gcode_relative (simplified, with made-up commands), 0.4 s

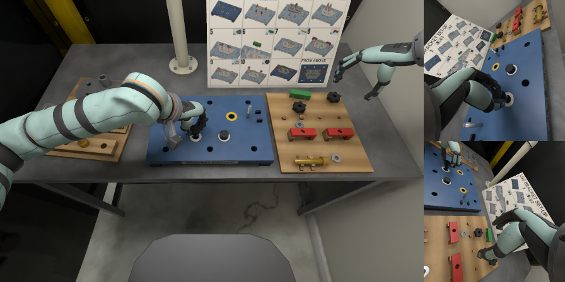R 481 -316 194, 0 0 -100, 76 65 -1, 60, tips 13 3 104, 18 76 105, 3 76 105. L 443 45 80, 0 0 -100, -72 70 0, 19, tips 12 -23 104, 20 -55 105, 5 -55 105. Base. Head 0 50. Camera 157 -1 510, 50 0 -87, 0 -100 0

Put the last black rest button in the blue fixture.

T1 G91 G1 X0.0 Y0.0 Z0.0 A0.0 B0.0 C0.0 S60.1
T2 G91 G1 X-0.5 Y-0.1 Z-2.1 A0.0 B0.0 C0.0 S4.8
